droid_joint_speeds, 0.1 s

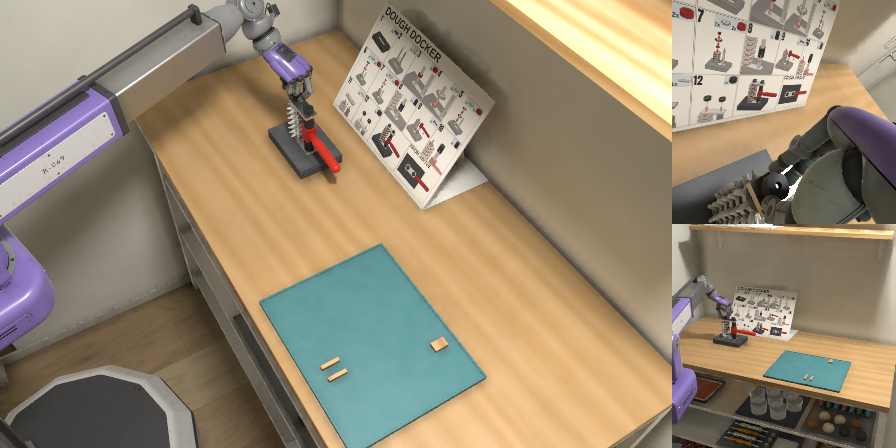R joints -6 93 251 -36 -86 80, 823 -31 162, 0 0 -100, 28 -96 0, 17, tips 14 31 122, 23 63 123, 6 63 123, -8 28 65, -17 31 57. Torso joints 708. Base. Camera 27 -942 1172, 45 44 -78, 70 -71 0

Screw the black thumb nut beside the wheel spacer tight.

[0.00, -0.01, 0.163, 0.06, -0.87, 1.19, 0.98, 0.000, 0.000, 0.000, 0.000, 0.000, 0.000, 0.000, 0.000, 0.000, 0.000, 0.000, 0.000, 0.000, 0.000, 0.000, 0.000, 0.000, 0.000, 0.00]
